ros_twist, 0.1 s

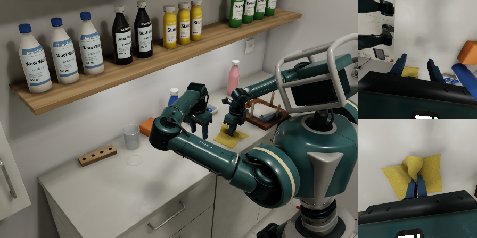R 464 -151 22, 10 1 -100, 7 -100 0, 4. L 457 75 134, 0 -12 -99, 100 4 0, 54. Base. Camera -288 839 916, 63 -55 -56, -66 -75 0

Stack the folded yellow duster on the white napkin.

right_twist: {linear: {x: -0.001, y: 0.000, z: 0.090}, angular: {x: 0.01, y: -0.12, z: 0.00}}
right_gripper: {position: 0.000}
left_twist: {linear: {x: 0.000, y: 0.000, z: 0.000}, angular: {x: 0.00, y: 0.00, z: 0.00}}
left_gripper: {position: 0.054}
cmd_vel: {linear: {x: 0.000, y: 0.000}, angular: {z: 0.00}}
